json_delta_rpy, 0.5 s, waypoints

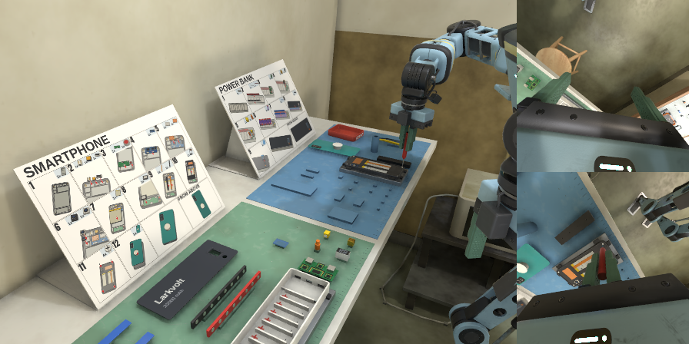R 294 -325 919, -1 0 -100, -75 66 0, 11. L 290 389 1041, 0 0 -100, -25 97 0, 110. Base. Camera 530 855 1418, 16 -87 -46, -98 -17 0

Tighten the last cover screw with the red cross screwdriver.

{"right": {"position": {"x": -0.2, "y": 0.0, "z": -3.0}, "rotation": {"roll": 0.0, "pitch": 0.0, "yaw": -10.6}, "grip": 0.03}, "left": {"position": {"x": 0.1, "y": -0.2, "z": 0.1}}, "base": {"forward": 0.0, "left": -0.1, "turn_left": 0.0}}
